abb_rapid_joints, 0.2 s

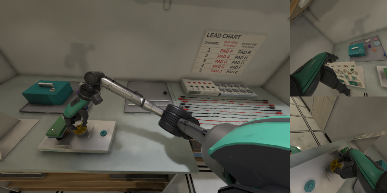R joints 59 16 -46 83 74 -85 -40, 498 26 900, -7 -1 -100, 1 100 -1, 3, tips 15 40 124, 15 71 125, 6 45 62, -10 43 56, -22 42 51. L joints 99 37 -38 75 54 -108 19, 591 287 1250, 0 0 -100, -100 -1 0, 96, tips 15 12 123, 21 -106 124, 4 -106 125, -13 -107 122, -28 -104 102. Torso joints 245. Base. Head -31 33. Camera 132 -45 1308, 65 -43 -63, -50 -86 6
T_ROB_R: MoveAbsJ [58.6,16.0,-45.9,83.1,74.0,-85.4,-40.1], vmax, fine, tool0;
T_ROB_R: g_MoveTo 2.6;
T_ROB_R: Set_thumb [14.6,40.3,124.1];
T_ROB_R: Set_index [15.4,70.7,125.5];
T_ROB_R: Set_middle [6.2,45.1,62.3];
T_ROB_R: Set_ring [-10.5,43.4,55.7];
T_ROB_R: Set_little [-22.2,42.1,50.8];
T_ROB_L: MoveAbsJ [99.4,37.1,-38.3,74.6,54.4,-107.6,19.4], vmax, fine, tool0;
T_ROB_L: g_MoveTo 96.0;
T_ROB_L: Set_thumb [15.1,12.0,123.1];
T_ROB_L: Set_index [21.1,-105.7,124.2];
T_ROB_L: Set_middle [4.0,-106.2,125.3];
T_ROB_L: Set_ring [-12.5,-106.9,121.5];
T_ROB_L: Set_little [-28.1,-104.4,102.2];
Set_torso [244.6];
Set_base [0.0,0.0,0.0];
Set_head [-30.5,33.2];

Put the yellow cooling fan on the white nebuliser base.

T_ROB_R: MoveAbsJ [58.6,16.0,-45.9,83.2,74.1,-85.4,-40.0], vmax, fine, tool0;
T_ROB_R: g_MoveTo 4.0;
T_ROB_R: Set_thumb [15.6,30.3,124.1];
T_ROB_R: Set_index [15.4,69.7,124.5];
T_ROB_R: Set_middle [6.1,43.1,69.3];
T_ROB_R: Set_ring [-10.5,41.4,60.7];
T_ROB_R: Set_little [-21.2,40.1,55.8];
T_ROB_L: MoveAbsJ [99.4,37.2,-38.2,74.7,54.4,-107.6,19.5], vmax, fine, tool0;
